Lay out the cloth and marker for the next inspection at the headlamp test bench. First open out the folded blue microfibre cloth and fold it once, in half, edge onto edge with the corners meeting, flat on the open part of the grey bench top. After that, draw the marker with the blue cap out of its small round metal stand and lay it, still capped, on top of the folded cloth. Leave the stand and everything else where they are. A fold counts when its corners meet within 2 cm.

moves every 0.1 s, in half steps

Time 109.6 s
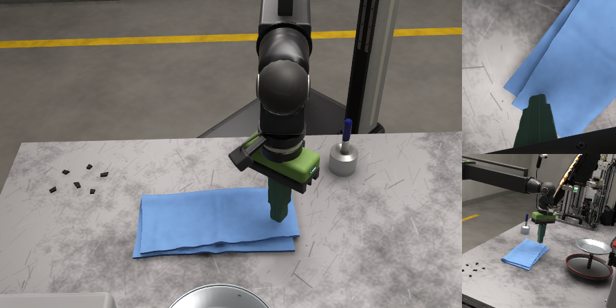C543 R518684406500600500420500561000e520616431

hold
R500500500500500500530
hold
hold
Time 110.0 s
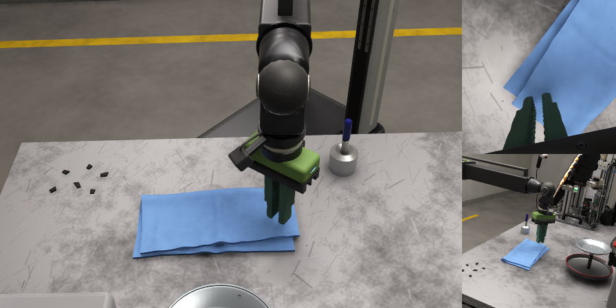C543 R518684406500600500420500561012e520616431

hold
hold
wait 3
R498504499
R498516499e498516499
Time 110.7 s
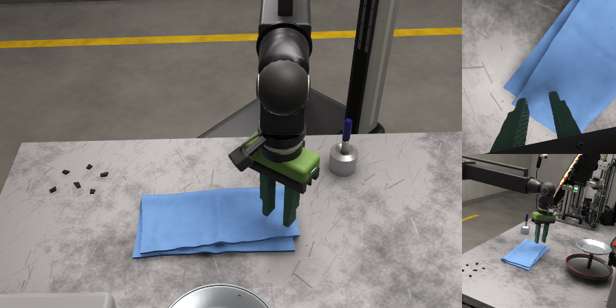C543 R518684406500600500420500561030e520617431

R500528500e498528499
R500532500e500532500
R500524500e500524500
hold
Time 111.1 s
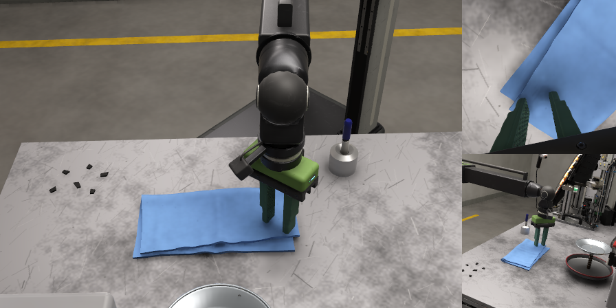C543 R518688406500600500420500561030e520621431

hold
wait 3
R500502500
R500504500
R500506500
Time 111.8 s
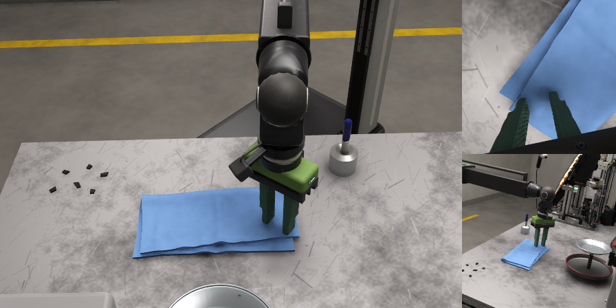C543 R518689406500600500420500561030e520622431

R500506500
hold
hold
R500500500
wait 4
R500500500500500500470
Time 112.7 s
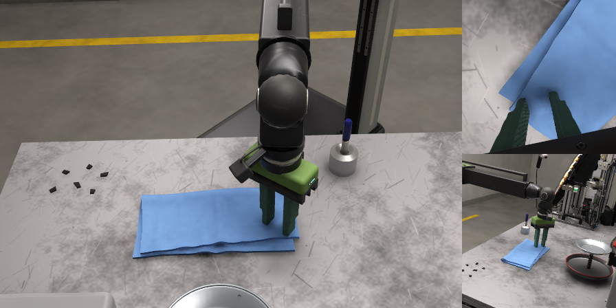C543 R518689406500600500420500561030e520623431

hold
hold
hold
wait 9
R500494500
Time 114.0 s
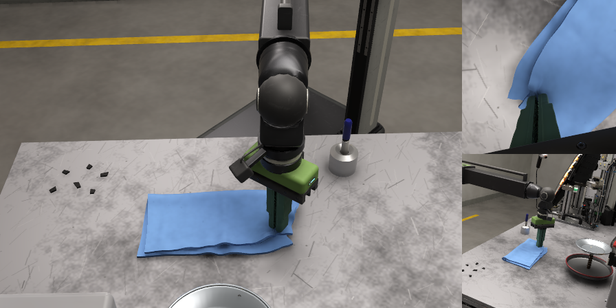C543 R518689406500600500420500561003e520623431

R500484500e500482500
R500470500e500470500
R500464500e500464500
R500472500e500472500
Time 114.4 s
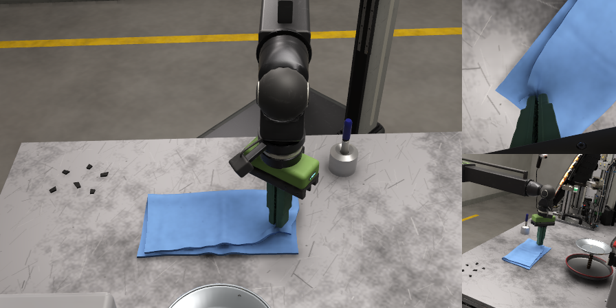C543 R518686406500600500420500561003e520619431

hold
hold
hold
R498498492493500501500
